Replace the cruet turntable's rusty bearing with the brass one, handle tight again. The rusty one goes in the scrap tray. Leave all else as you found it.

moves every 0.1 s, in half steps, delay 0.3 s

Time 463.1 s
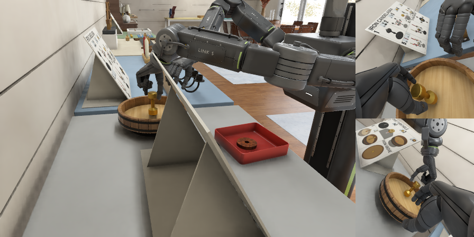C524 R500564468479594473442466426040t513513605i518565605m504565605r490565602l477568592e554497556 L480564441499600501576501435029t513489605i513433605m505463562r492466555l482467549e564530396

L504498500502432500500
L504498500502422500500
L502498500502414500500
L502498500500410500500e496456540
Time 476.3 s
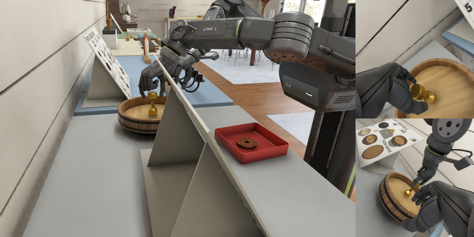C524 R500564468479594473442466426040t513513605i518565605m504565605r490565602l477568592e554497556 L480564441499600501591500542029t513490605i513432606m505463562r492466556l482467550e564516407

hold
Lt500498500i500502500
Lt500495500i500505500
hold
Lt499495500i499506500
Lt499495500i499506500
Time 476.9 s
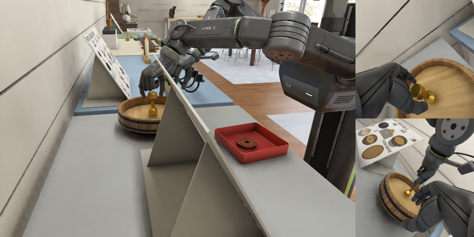C524 R500564468479594473442466426040t513513605i518565605m504565605r490565602l477568592e554497556 L480564441499600500588501547028t513489605i513433606m505463562r492466556l482467550e564516408

Lt500495500i500506500
Lt500494500i500507500
Lt500494499i500502499
Lt500497499i500505499
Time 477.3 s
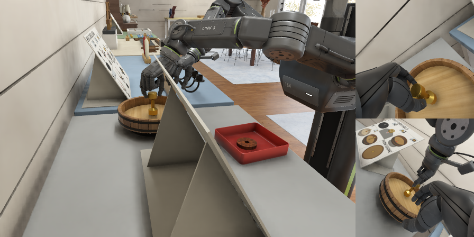C524 R500564468479594473442466426040t513513605i518565605m504565605r490565602l477568592e554497556 L480564441499600500588501547018t512483605i512440606m505463562r492466556l482467550e564516408

L502498500500512500500t501490498i502512497m500500498r500500499l500500499
L502498500500528500500t502484496i503519495m500500497r500500497l501500498e504500482
L502498500500546500500t502481494i504521493
L502498500500562500500m500500497l501500498
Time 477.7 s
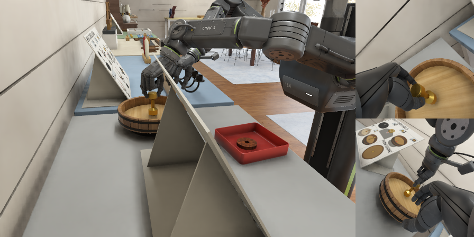C524 R500564468479594473442466426040t513513605i518565605m504565605r490565602l477568592e554497556 L480564441499600500589501546015t512480605i512442606m505463562r492466555l482467550e564516408

L500498500500574500500i502520493r500500498l500500498
L502498500500584500500m500500497r500500498l500500498
L502498500500588500500r500500498l500500498e506534456
L504496500500590502500
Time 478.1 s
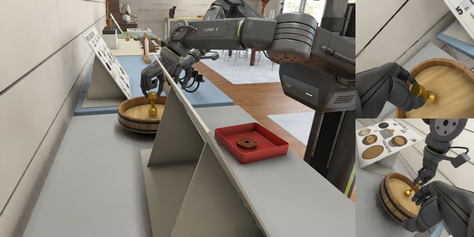C524 R500564467479594473442466426040t513513605i518565605m504565605r490565602l477568592e554497556 L479564441500600500599500511014t513480604i512443605m505463558r492466552l483467547e565517401

L504498500502586502500i503519494m500500498r500500498l500499498
L504498500502582502500
L502498498502570502500
L502498498500558502500m500500498r500499498l500499499
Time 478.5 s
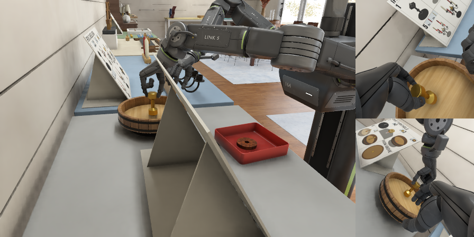C524 R500564467479594473442466426040t513513605i518565605m504565605r490565602l477568592e554497556 L480564441500600500595500468014t513480604i512443605m506463556r492466550l482467545e566523395

L502498500500538502500
hold
L502498500500508500500
Lt499481495m500499499r499499499l500499499
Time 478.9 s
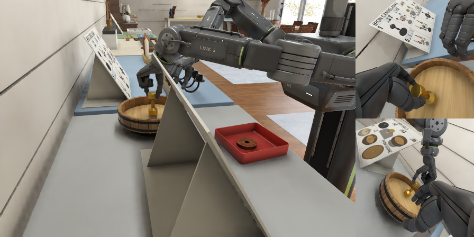C524 R500564468479594473442466426040t513513605i518565605m504565605r490565602l477568592e554497556 L480564441499600501578501437014t514480604i512443605m506463553r492466548l482466544e564529395

hold
hold
Lt500489497i502511497
Lt500499500i500501500
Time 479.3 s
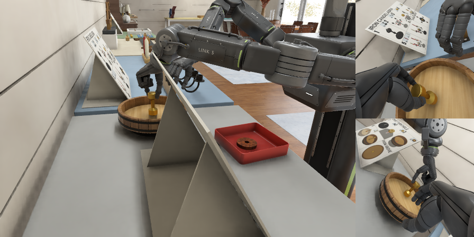C524 R500564468479594473442466426040t513513605i518565605m504565605r490565602l477568592e554497556 L480564441499600501576501435014t514480605i512444605m506462552r491465547l482465543e564529396

Lt501501500i500499500
Lt500501500i500498500r501500500
Lt500501500i500498500
Lt500502500i500498500
Lt500507500i500493500m500501504r500500502l500501501
Lt499507500i500492500m500501505r500501503l501502503
Lt499505500m500500505r500501506l501502505
Lt499501500m500500505l500501503
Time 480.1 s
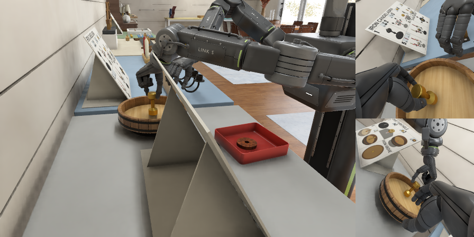C524 R500564468479594473442466426040t513513605i518565605m504565605r490565602l477568592e554497556 L479564441499600501576501435021t514485605i512439606m506462553r492465547l482465543e564529396

Lm500500505
Lr499500502l500500501
Lr499500502l500501503
hold
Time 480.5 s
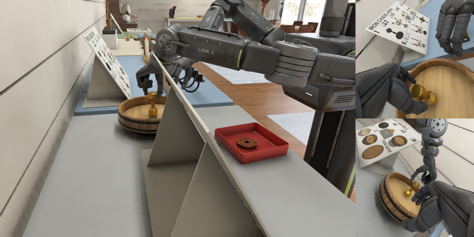C524 R500564468479594473442466426040t513513605i518565605m504565605r490565602l477568592e554497556 L479564441499600501576501435028t513489605i512433606m506463560r492466553l482467547e564529396

L502500498500494500500r500500501
L502500498500480500500
L502498500500462500500e508478494
L502498500500446500500
